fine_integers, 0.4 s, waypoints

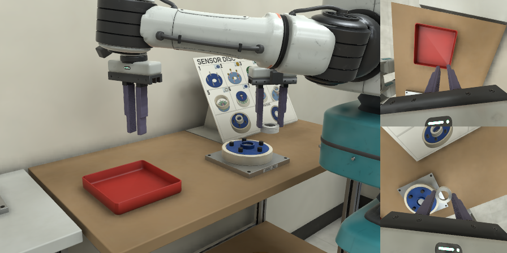R 402 -76 936, -1 -1 -100, -54 -84 1, 52. L 500 319 973, 0 0 -100, 95 31 0, 22. Base. Camera -253 765 1236, 74 -61 -29, -63 -77 0
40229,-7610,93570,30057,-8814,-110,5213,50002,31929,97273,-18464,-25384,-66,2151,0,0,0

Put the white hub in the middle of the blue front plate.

40053,1002,93250,30145,-8832,-64,4219,49997,31930,97268,-18469,-25389,-49,2150,-11,2,0
